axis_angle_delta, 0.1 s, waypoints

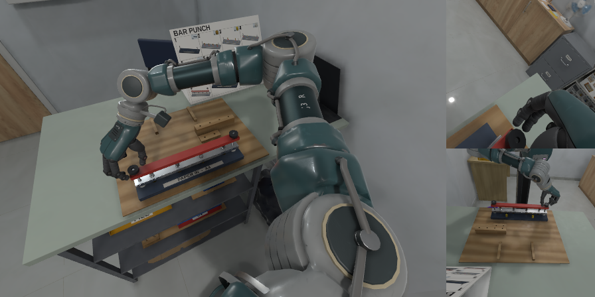R 490 -126 911, 0 -1 -100, 0 100 -1, 40, tips 15 19 124, 24 74 126, 6 75 125, -10 40 66, -21 39 60. Base. Camera 105 -62 1348, 43 -48 -76, -75 -67 0

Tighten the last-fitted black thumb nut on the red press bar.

position: 0.0 0.1 -0.1; rotation: 0.01 0.00 1.00 39.5; gripper: 4.1; thumb: 0.0 0.0 0.0; middle: 0.0 0.0 0.0; ring: 0.0 0.0 -0.1; little: 0.0 0.0 0.0
base: 0.0 0.0 0.0
